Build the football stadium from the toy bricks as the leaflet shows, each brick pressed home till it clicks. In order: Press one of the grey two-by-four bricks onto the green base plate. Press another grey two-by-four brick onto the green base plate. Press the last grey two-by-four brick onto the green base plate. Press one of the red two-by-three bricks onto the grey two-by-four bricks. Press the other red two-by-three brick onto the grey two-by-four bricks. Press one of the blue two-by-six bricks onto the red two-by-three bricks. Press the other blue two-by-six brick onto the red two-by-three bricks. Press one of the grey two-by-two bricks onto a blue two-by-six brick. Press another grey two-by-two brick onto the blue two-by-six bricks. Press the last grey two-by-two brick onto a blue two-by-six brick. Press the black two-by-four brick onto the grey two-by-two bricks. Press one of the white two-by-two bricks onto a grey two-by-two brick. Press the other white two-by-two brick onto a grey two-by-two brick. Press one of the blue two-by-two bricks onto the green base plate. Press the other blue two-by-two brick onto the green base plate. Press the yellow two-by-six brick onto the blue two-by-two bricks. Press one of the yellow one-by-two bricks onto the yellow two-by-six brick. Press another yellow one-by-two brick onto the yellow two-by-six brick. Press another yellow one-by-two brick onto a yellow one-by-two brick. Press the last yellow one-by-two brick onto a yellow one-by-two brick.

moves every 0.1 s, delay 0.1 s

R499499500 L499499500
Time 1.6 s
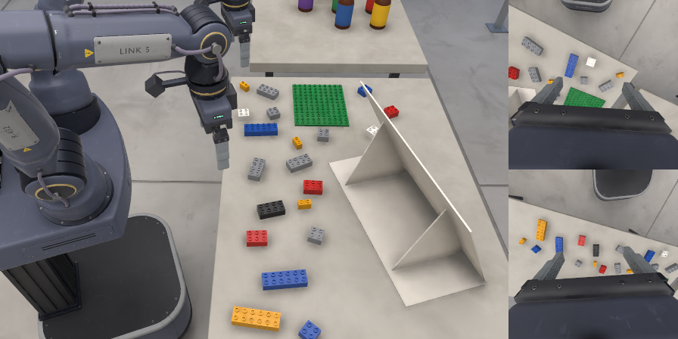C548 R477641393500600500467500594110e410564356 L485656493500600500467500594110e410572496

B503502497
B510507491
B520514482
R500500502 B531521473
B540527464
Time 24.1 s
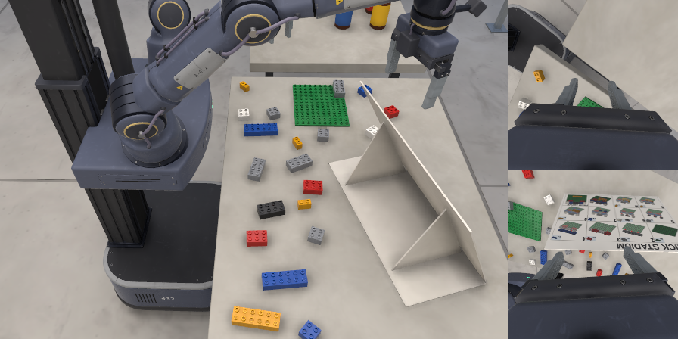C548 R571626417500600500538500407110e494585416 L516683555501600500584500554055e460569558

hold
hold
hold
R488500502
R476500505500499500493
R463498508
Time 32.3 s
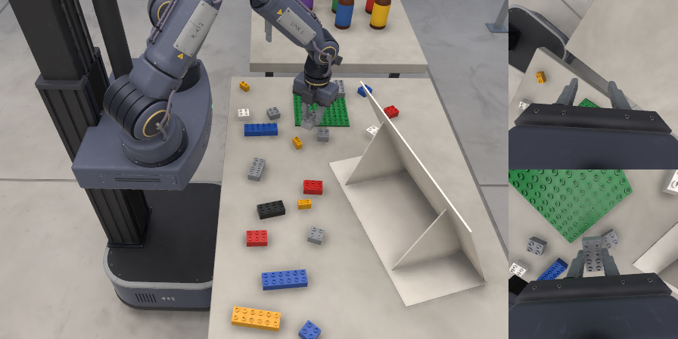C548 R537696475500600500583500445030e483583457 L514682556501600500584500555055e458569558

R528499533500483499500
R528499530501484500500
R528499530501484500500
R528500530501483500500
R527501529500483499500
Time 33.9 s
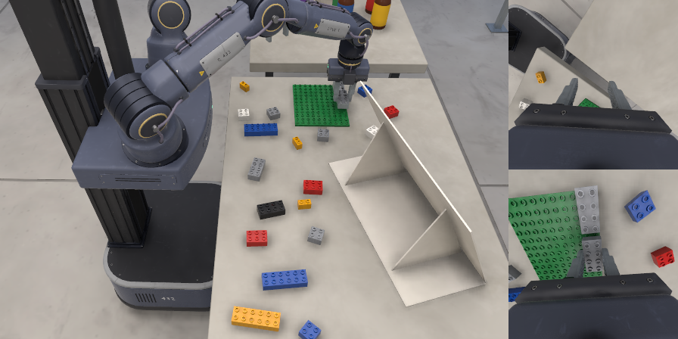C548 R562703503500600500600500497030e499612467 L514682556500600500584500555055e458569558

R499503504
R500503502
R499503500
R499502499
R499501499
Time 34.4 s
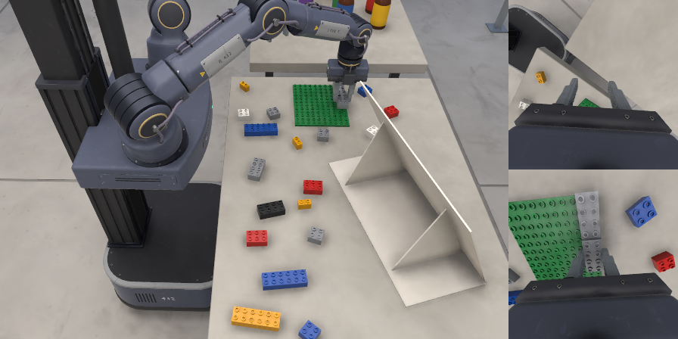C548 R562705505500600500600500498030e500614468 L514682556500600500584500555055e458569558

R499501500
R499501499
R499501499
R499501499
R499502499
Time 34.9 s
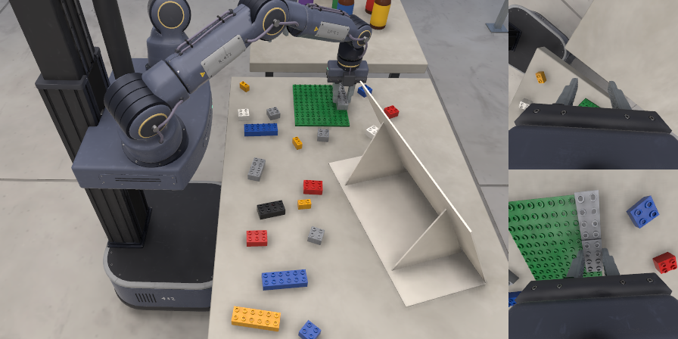C548 R562706505500600500600500498030e500615468 L514682556500600500584500555055e458569558

R499503499
R499504500
hold
R499505500
R499506500
R499507499
R499508499
R499509499
R499510499
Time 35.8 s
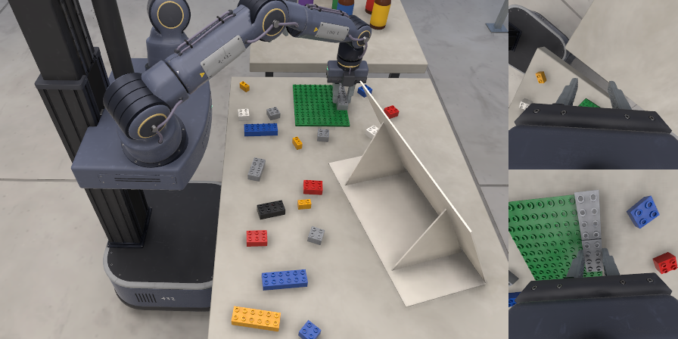C548 R562706505500600500600500498030e500616468 L514682556501600500584500555055e458569558

R499511500
R499512500
R499512499
R499511499
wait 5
R499508499
R499506499
R499503499
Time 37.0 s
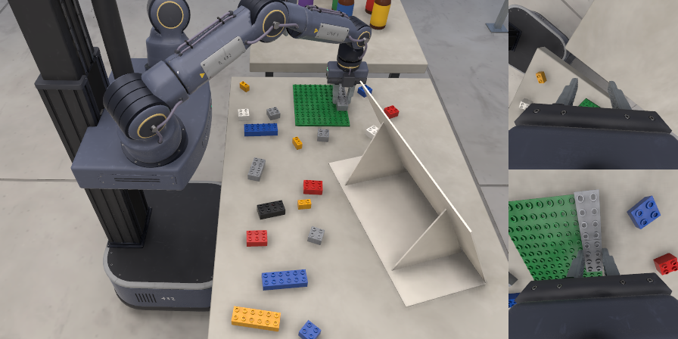C548 R562706505500600500600500498030e500616469 L514682556501600500584500555055e458569558

R499501499501500500515
R499500499
hold
hold
hold
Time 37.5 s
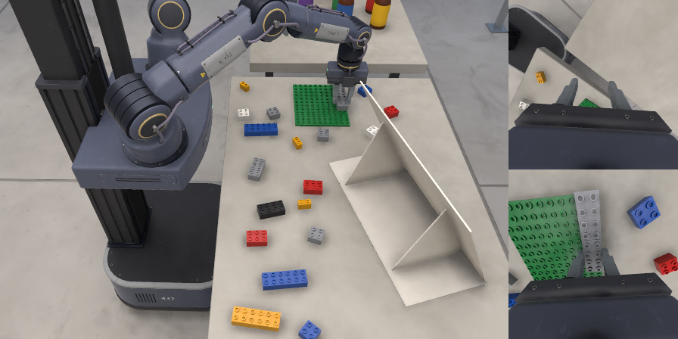C548 R562706505500600500600500498035e500616469 L514682556500600500584500555055e458569558

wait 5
R499499500
hold
hold
hold
R499489499
R498478498
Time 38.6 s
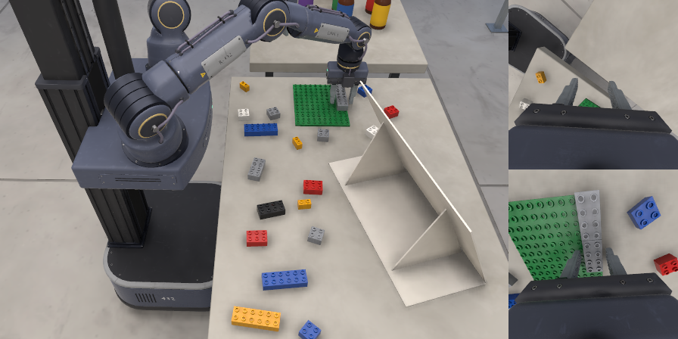C548 R562707505500600501600500498045e500616468 L514682556500600500584500555055e458569558

R490474490500501499500
R481477480500502500505
R473484471500503500500
R469493467500503500503
R466498465499503500500
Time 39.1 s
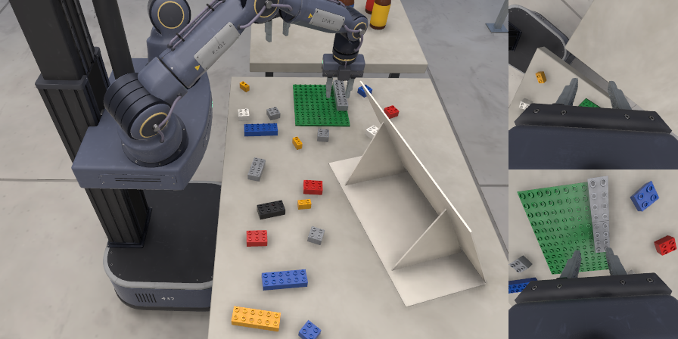C548 R556696498501600501600499495045e495600464 L514682556500600500584500555055e458569558

R467498465499503500504
R467498465500504500500
R467499465500504501500
R467498466500503501500
R467498466499503500500
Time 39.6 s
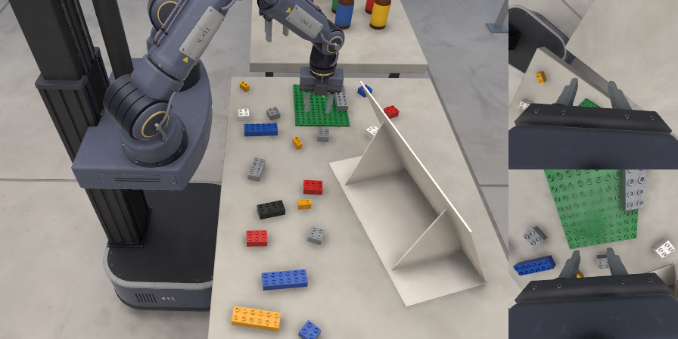C548 R539696481501600501599499489049e486584455 L514682556500600500584500555055e458569558

R468498466499504500505
R467498465500504501503
R468498466500503501500
R467499465500503500500
R467499465499504500500
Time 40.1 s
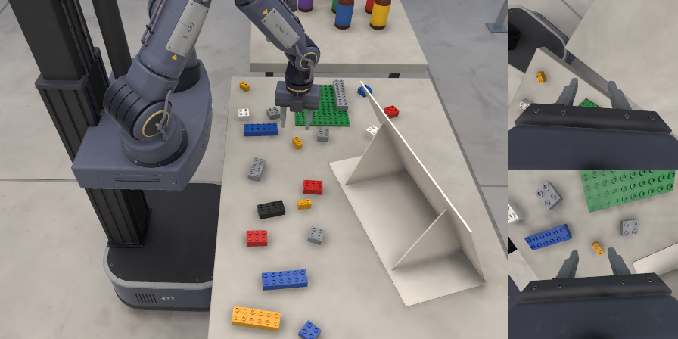C548 R523695465500600501599500483054e477574446 L514682556500600500584500555055e458569558

R468498466499504500500e486487478
R468498466500504500503
R467499465500504500500
R470501469500503501500
R475503475500502501500
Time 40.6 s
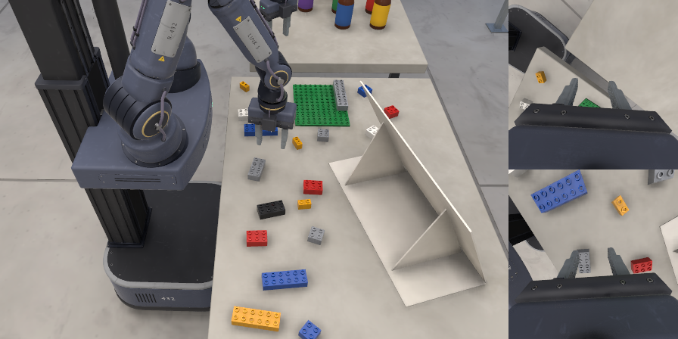C548 R505694445501600500597499476052e469567434 L514682556500600500584500555055e458569558

R484507483
R491509490499501500500
R496507496
hold
hold
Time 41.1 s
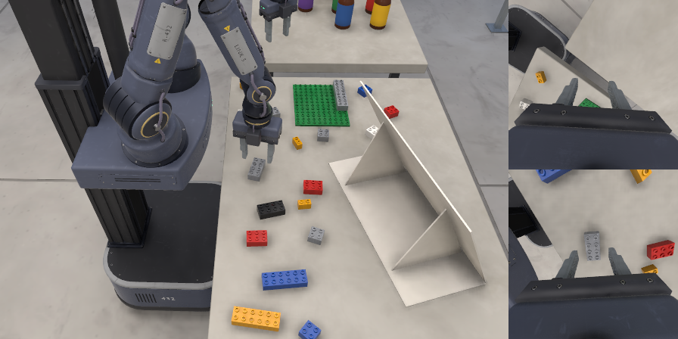C548 R498698438500600500597500474055e469567431 L514682556500600500584500555055e458569558

hold
R499504499
R499508498
R498512498
R499514499501500500495
R498516499
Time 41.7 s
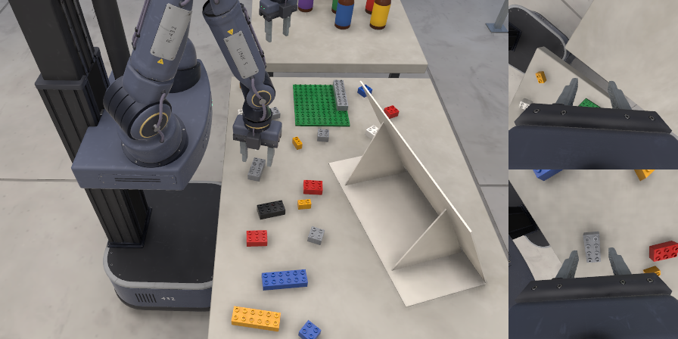C548 R497701437500600500597500474055e472568432 L514682556500600500584500555055e458569558

R499516499500500500492
R499512499
R499507499
R499503500
hold
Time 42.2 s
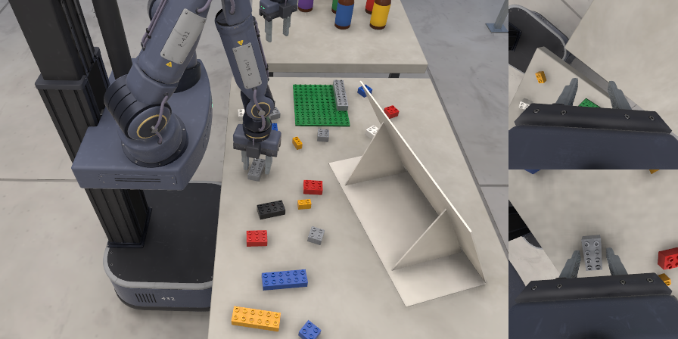C548 R497708437500600500597500474047e480573433 L514682556500600500584500555055e458569558

hold
R499499499500500499460
R499499499500500499460
R499499499500500500460
hold
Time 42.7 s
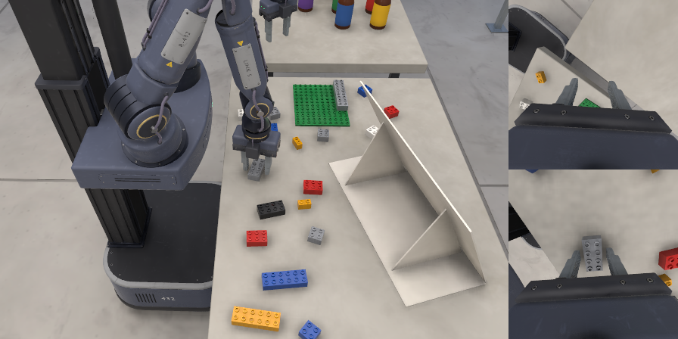C548 R497708437501600500597499474047e480573434 L514682556500600500584500555055e458569558

R500500500500500500460
R499500500500500500469
hold
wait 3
R499490499
R501479501500499500500
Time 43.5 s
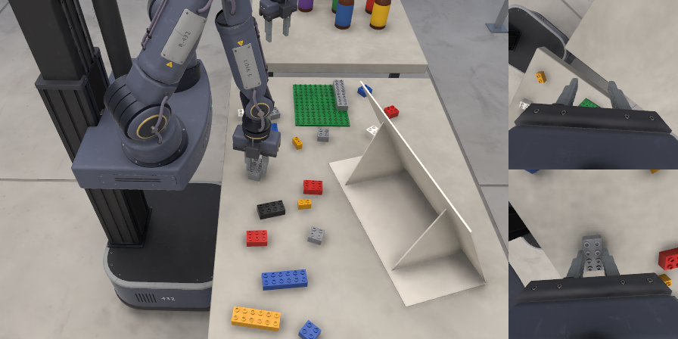C548 R497708437500600500596500474030e480573434 L514682556500600500584500555055e458569558

R509472507500498500500
R519474514500497500500
R529483522500496500500
R534494527500496500500
R537499529500496500500
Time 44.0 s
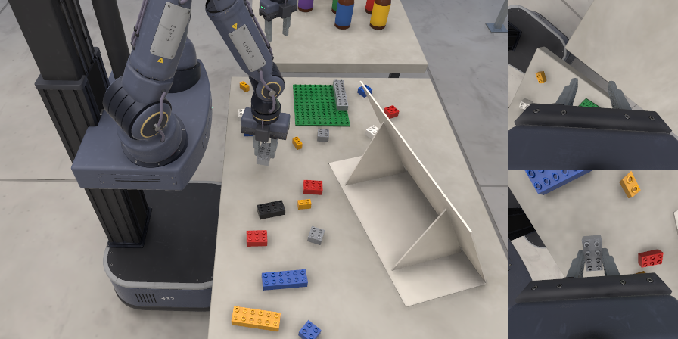C548 R502697441500600500597500477030e471568434 L514682556500600500584500555055e458569558

R537499529501496499500
R537499529501496499500
R537499529500497500500
R537499529500497500500e519518514
R537499530501496499500
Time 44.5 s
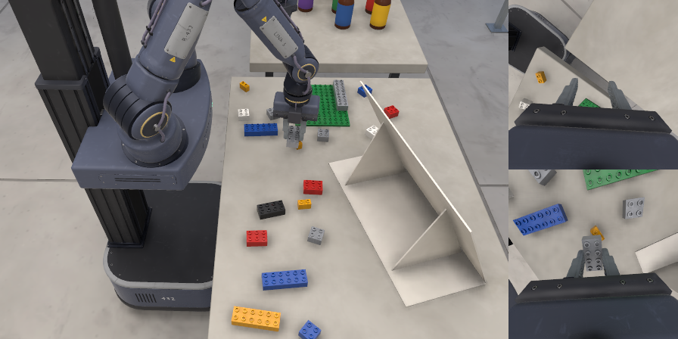C548 R524697457500600500599500484030e480575443 L514682556501600500584500555055e458569558

R537499529501496499500
R536499529500497499500
R536499530500496500500
R535499529500496500500
R537499529501496499500
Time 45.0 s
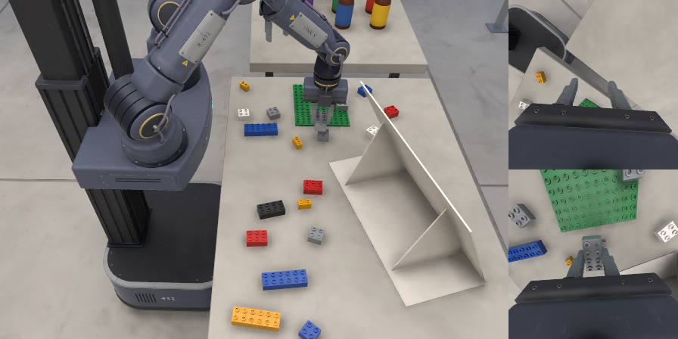C548 R543696473500600500600500491030e489586451 L514682556501600500584500555055e458569558

R535500527501497499500
R531504524500497499500
R524510518500497499500
R513514509
R504514503501499500500
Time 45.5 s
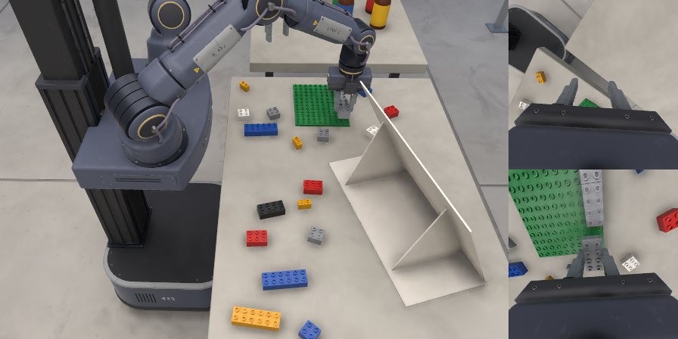C548 R561699486500600500600500497030e498601458 L514682556501600500584500555055e458569558

R500508500
R499503499
hold
R499499499
hold
R499501501500499499500
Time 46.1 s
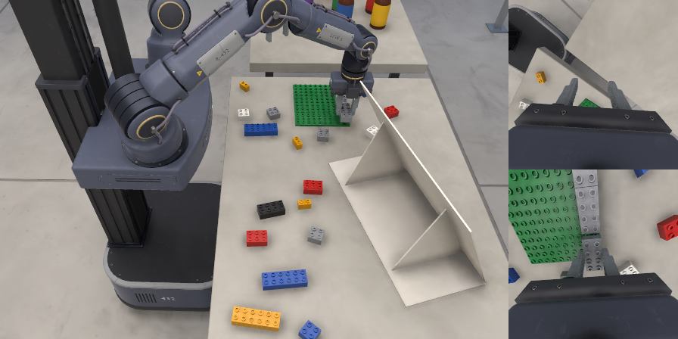C548 R562703487500600500600500498030e500604459 L514682556500600500584500555055e458569558

R499503502
R498504502
R499503500
R499502500
R499502499
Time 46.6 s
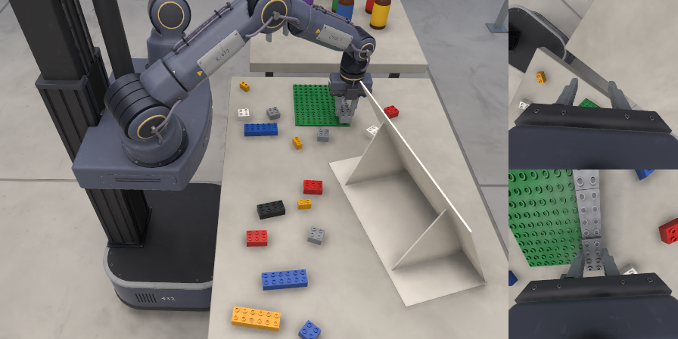C548 R562704488501600500600499499030e500605460 L514682556500600500584500555055e458569558

R499502499
R499502499
R499502499
R499502499
R499503499
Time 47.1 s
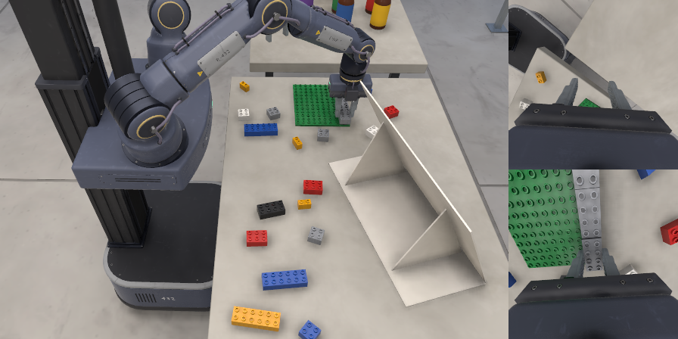C548 R562705488501600500600499499030e501606460 L514682556500600500584500555055e458569558

R499504499
R499504499
R499505499
R499506499
R499507499
R499508499
R499509499
R499510499
R499511499
hold
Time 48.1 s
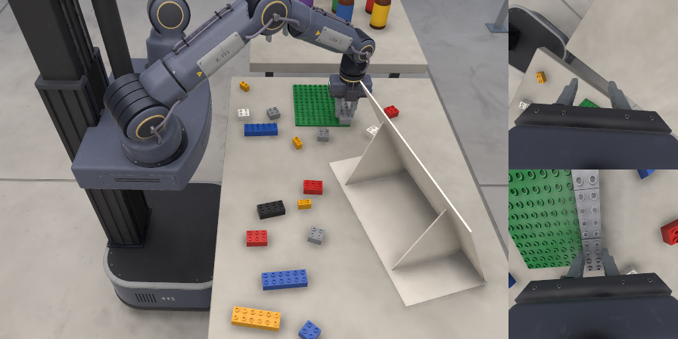C548 R562706488501600500600499499030e501607460 L514682556501600500584500555055e458569558

R499512499
R499513499
R499513499
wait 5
R499509499
R499506499
R499504499
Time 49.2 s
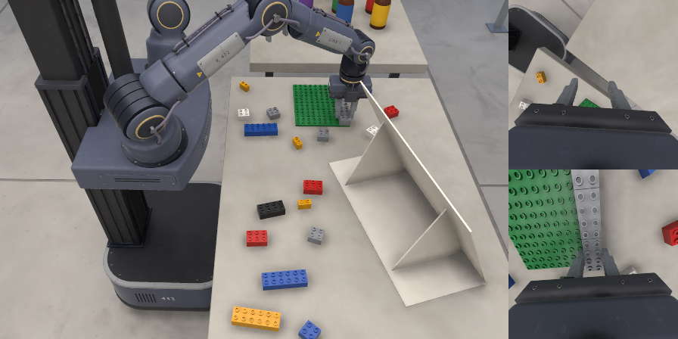C548 R562706488501600500600499499030e501607460 L514682556501600500584500555055e458569558

R499501499500500500515
hold
hold
hold
hold
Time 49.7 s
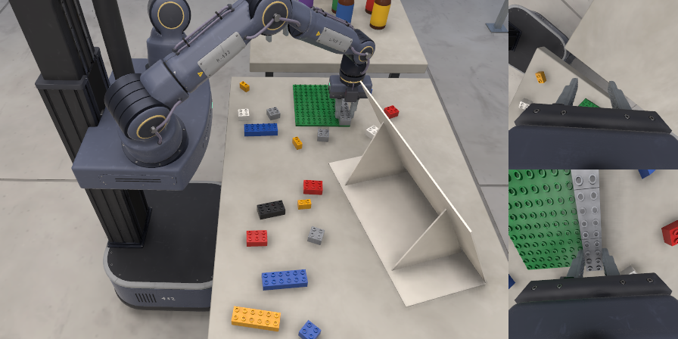C548 R562707488501600500600499499036e501607460 L514682556500600500584500555055e458569558

hold
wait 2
R498489499
R496479498500500500503
R489473493
R480475485500500500508
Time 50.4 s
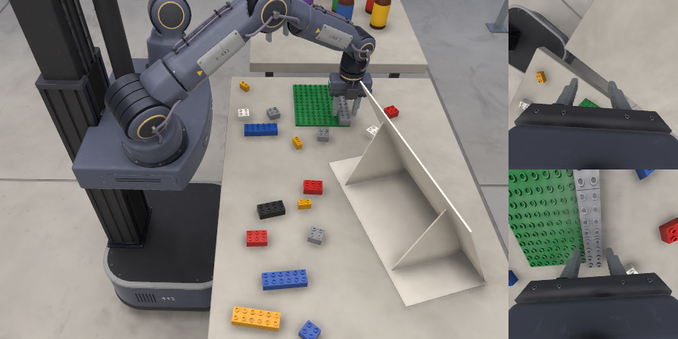C548 R561703488501600500600499499045e500604459 L514682556500600500584500555055e458569558

R472482478
R467490474500500500505
R466495473
R466496472500500500506
R468496469
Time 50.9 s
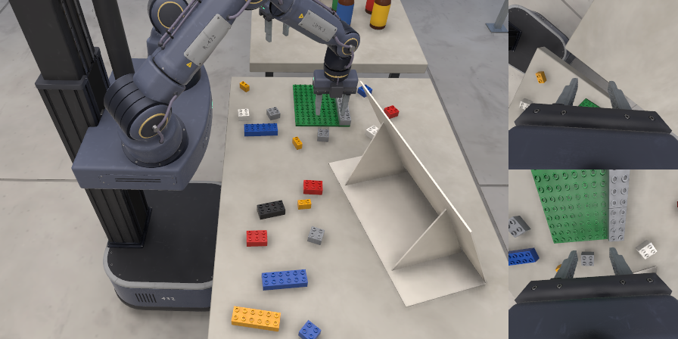C548 R547695478501600500600499499058e490587453 L514682556500600500584500555055e458569558

R471496467
R476497463
R482499459499501501503
R489500456499502501500
R495501455
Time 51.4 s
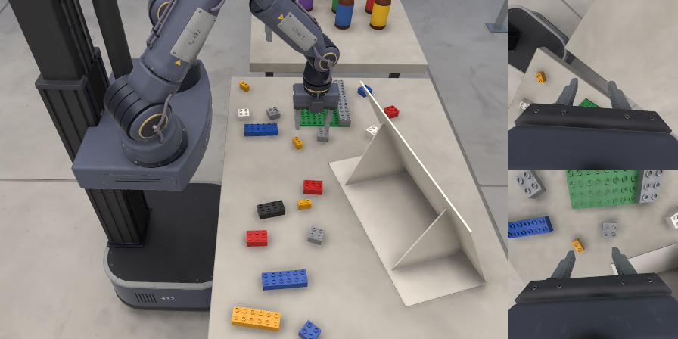C548 R535694462501600501600499499067e483577442 L514682556500600500584500555055e458569558

R498502455500502500500
R500502454500502500503e503498471
R500501453
R500501456500501500500
R499503460500502500500
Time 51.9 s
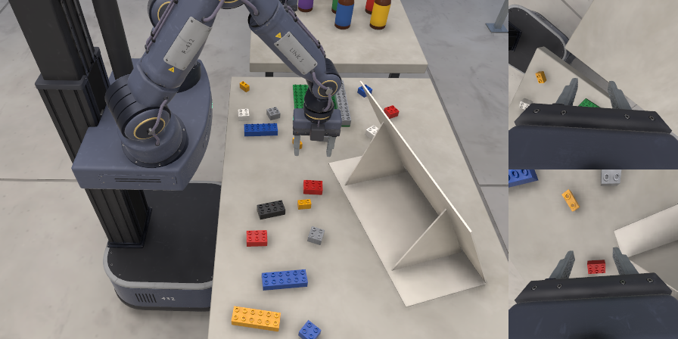C548 R533695436501600500600499495070e484575428 L514682556500600500584500555055e458569558

R500504466
R500506477
R499508488500500500504
R499506496
hold
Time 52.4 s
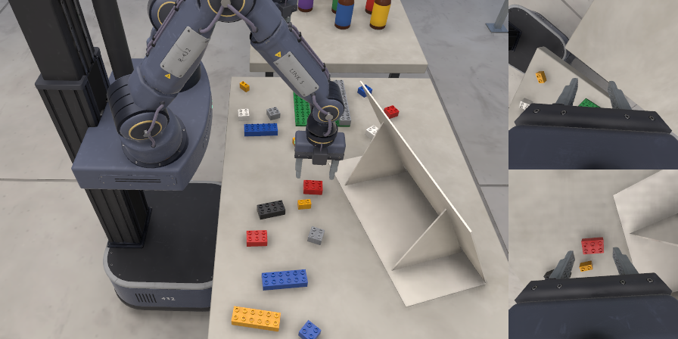C548 R533697421500600500600500494070e485576420 L514682556500600500584500555055e458569558

hold
R499500500499500500504
hold
R499499500500500500500
hold
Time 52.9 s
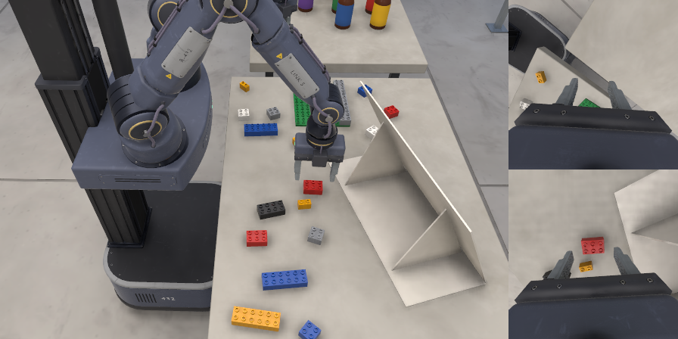C548 R533698421500600499600500493074e486577421 L514682556500600500584500555055e458569558

hold
R499500500500500500503
hold
hold
R500503500
R500507500500501500503
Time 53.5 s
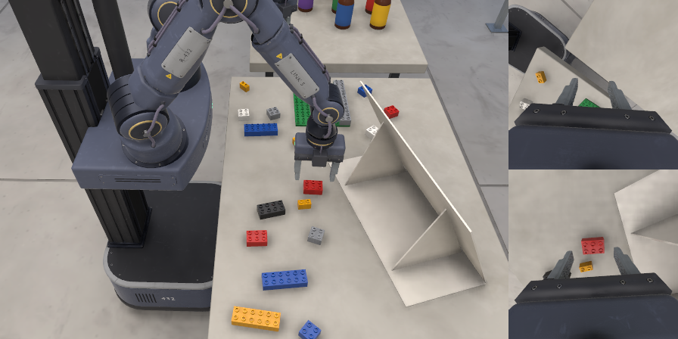C548 R533698421500600500600500493074e486577420 L514682556500600500584500555055e458569558

R500512500500501500503
R499514500501500500492
R499515500
R499514500500500500486
R499512500
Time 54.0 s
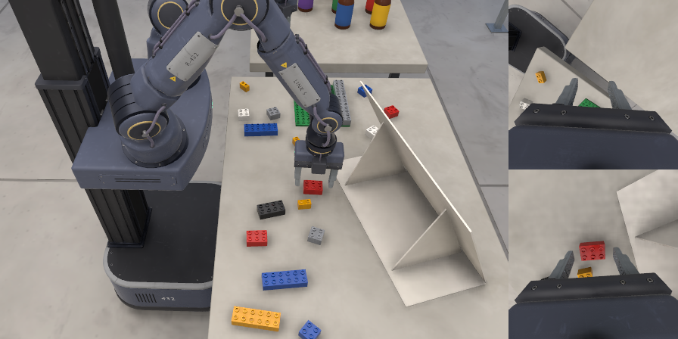C548 R533705421500600500600500493065e490580421 L514682556500600500584500555055e458569558

R499507500
R499503500
hold
hold
R499499500500500499460
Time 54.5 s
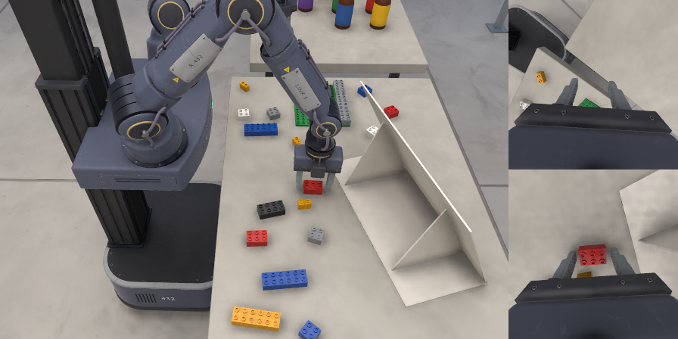C548 R533708422500600500600500493063e492583421 L514682556500600500584500555055e458569558

R499499499500500499460
R499499499500500500460
R500500499500500500460
R500500500500500500460
R499500500500500500490
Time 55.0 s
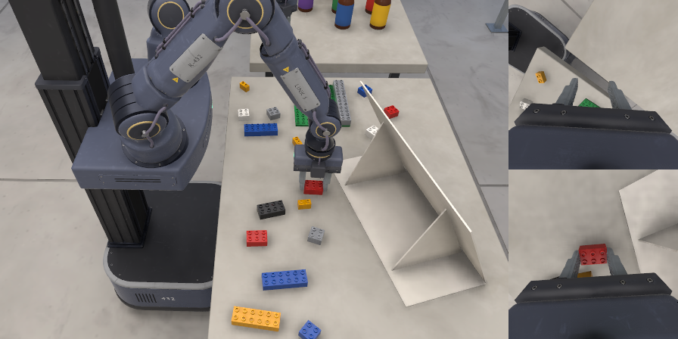C548 R533708422500600500600500493046e492582421 L514682556500600500584500555055e458569558

R499500500500500500490
R499500500500500500490
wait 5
R499490500500497500500
R499480501500493500500
R500472508500488500500
R500473517500484500500
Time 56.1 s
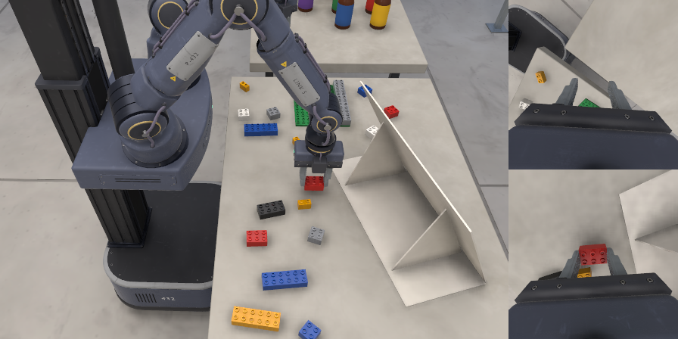C548 R533704422500600500600500497046e490580421 L514682556500600500584500555055e458569558

R499483529500483500500
R498493538500482500500
R499498543500482500500
R499499543500482500500
R499500544500482500500
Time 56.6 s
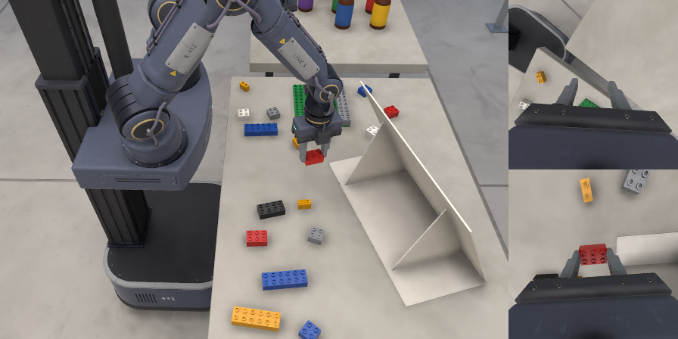C548 R533697440500600500595500531046e485577426 L514682556500600500584500555055e458569558

R499500544500482500500
R500499544501482500500
R502499544501482500500
R505499543501482500500
R507499543500482500500e509512517
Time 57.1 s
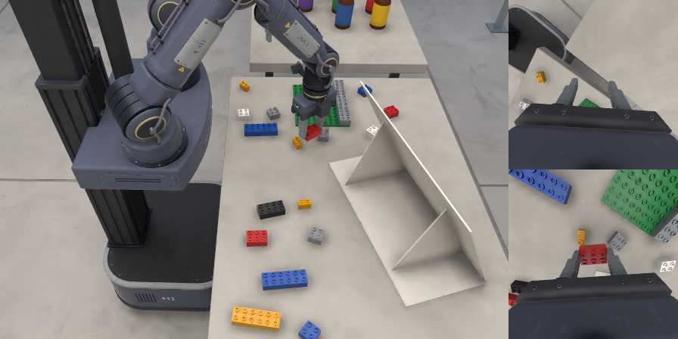C548 R534697460500600500582500557046e487579436 L514682556500600500584500555055e458569558

R509499542500482499500
R510499542500483499500
R512499541501482500500
R515499540501482500500
R517500539500483500500
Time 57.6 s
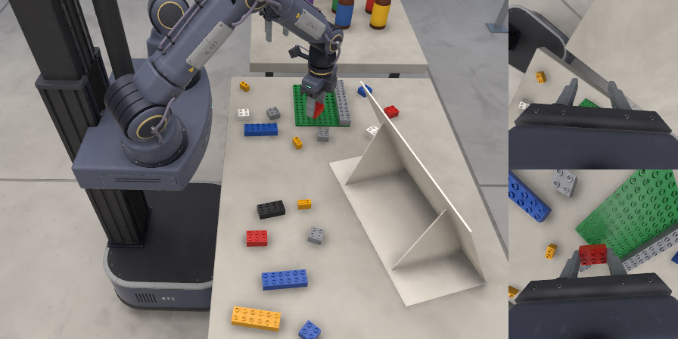C548 R539696483500600500559500581046e492587446 L514682556501600500584500555055e458569558

R516500540500483499500
R516500541501482499500
R515499540501482500500
R515499539500482500500
R515500539500482499500
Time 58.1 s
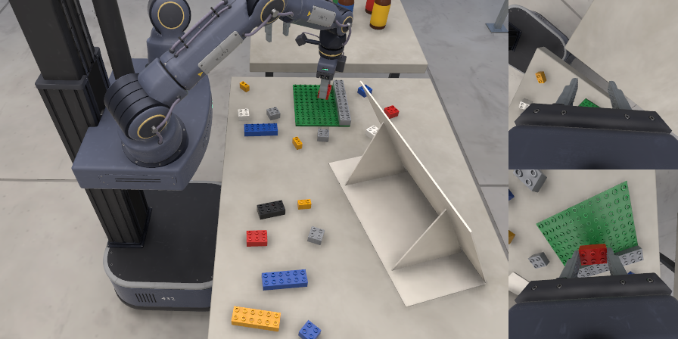C548 R549696507499600500527500596046e498600457 L514682556501600500584500555055e458569558

R512505531500484499500
R509510522501487500500
R505513511501491500500
R501514503501494499500
R499508500500497499500
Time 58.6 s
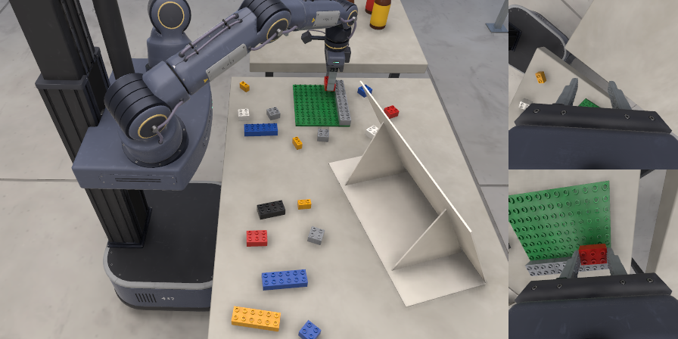C548 R554701519500600500503500600046e501616467 L514682556500600500584500555055e458569558

hold
hold
hold
R499500498
R499501498500500501500
R500503497
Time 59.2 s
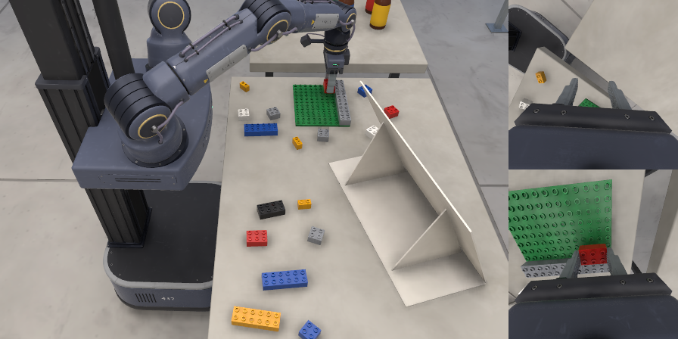C548 R554703519500600500502500600046e501617468 L514682556500600500584500555055e458569558

R500504498
R499503498
R499502499
R499502499501500500500
R499502499
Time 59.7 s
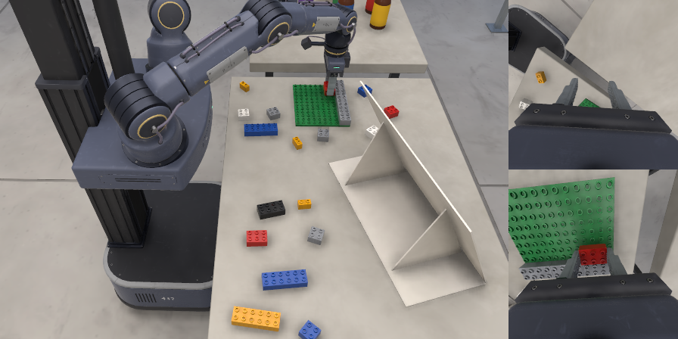C548 R554705518499600500502500600046e502618467 L514682556500600500584500555055e458569558

R499501499
R499501499
R499502499
R499503499
R499504499
R499505499
R499506499
R499507499
R499508499
R499509499
R499510499
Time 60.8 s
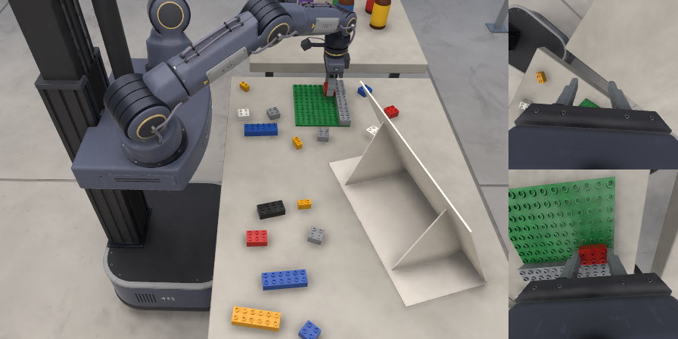C548 R554705518500600500502500600046e502619467 L514682556501600500584500555055e458569558

R499511499
R499512499
R499513499
R499514499
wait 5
R499510499
R499506499
R499502499
R499499499
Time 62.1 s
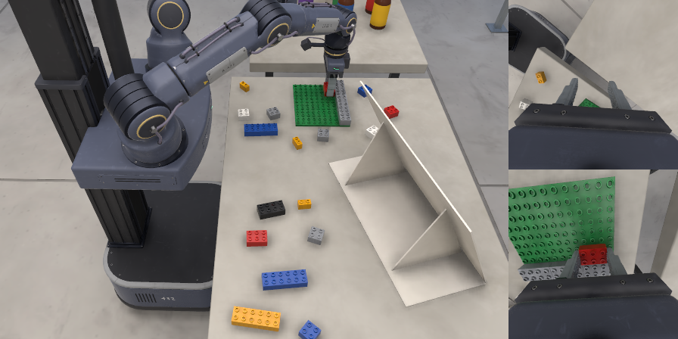C548 R554705518500600500502500600046e502619467 L514683556500600500584500555055e458569558

hold
R499498499
hold
hold
hold
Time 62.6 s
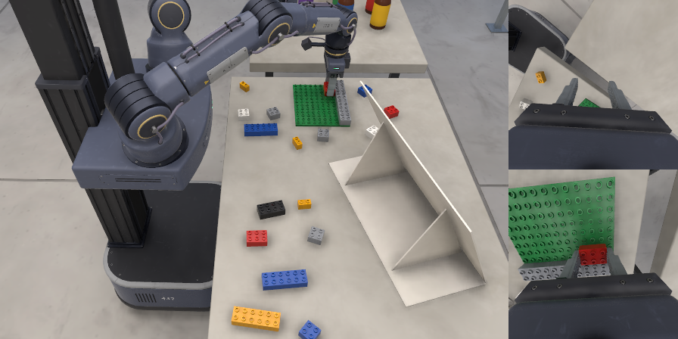C548 R554705518499600501502499600046e502618467 L514682556500600500584500555055e458569558

R499500500
R499500501
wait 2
R499500499
R499501499
R499502499
hold
R500503499
R500504499
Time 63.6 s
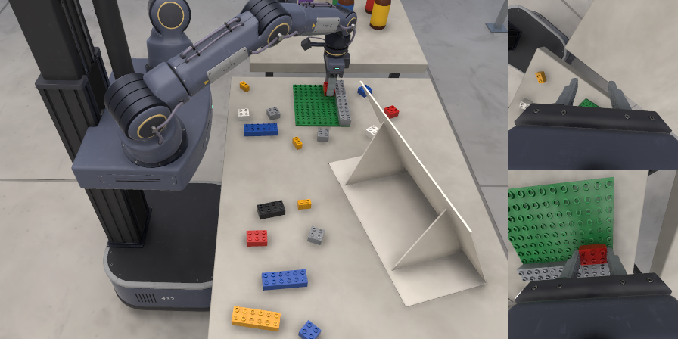C548 R554705519499600501502499600046e502619467 L514682556500600500584500555055e458569558

R499505499
R499506499500499500500
R499507499
R499508499
R499509499
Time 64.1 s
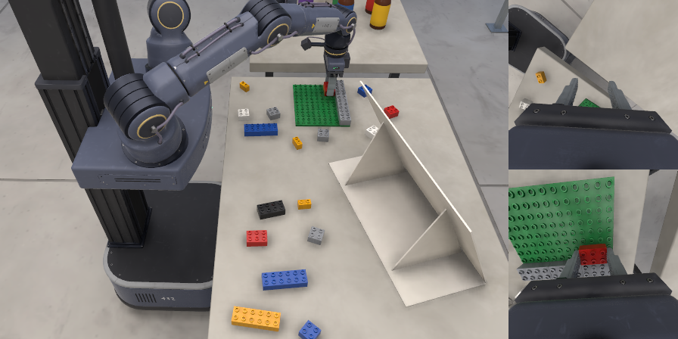C548 R554705519499600500501500600046e502619468 L514682556501600500584500555055e458569558

R499510499
R499511499
R499512499
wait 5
R499510499
R499507499
R499504498
